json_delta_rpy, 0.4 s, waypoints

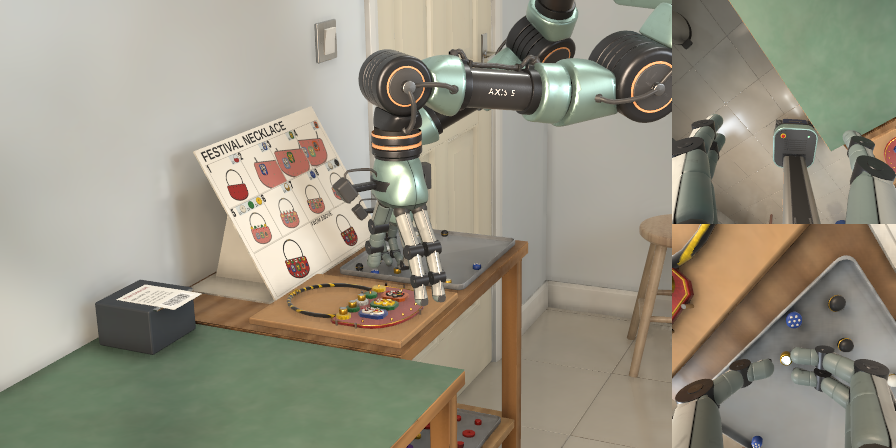R 313 -471 16, 0 0 -100, -4 -100 0, 16, tips 0 -18 129, 12 15 130, -12 14 130. L 614 134 243, 0 0 -100, 0 -100 0, 126, tips 0 75 145, 12 -74 147, -12 -74 147. Base. Camera 1195 1283 699, -38 -88 -29, -91 41 -4

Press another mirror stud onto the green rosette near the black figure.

{"right": {"position": {"x": 0.6, "y": 0.2, "z": -11.9}, "rotation": {"roll": -0.1, "pitch": -0.1, "yaw": 0.0}, "grip": 0.11, "thumb": {"thumb_x": 0.0, "thumb_y": 2.0, "thumb_z": 1.0}, "index": {"index_x": 0.0, "index_y": 0.2, "index_z": 1.0}, "middle": {"middle_x": 0.0, "middle_y": 0.7, "middle_z": 0.0}}, "left": {"position": {"x": 0.1, "y": -0.1, "z": 0.0}}, "base": {"forward": -0.2, "left": -0.1, "turn_left": 0.0}}
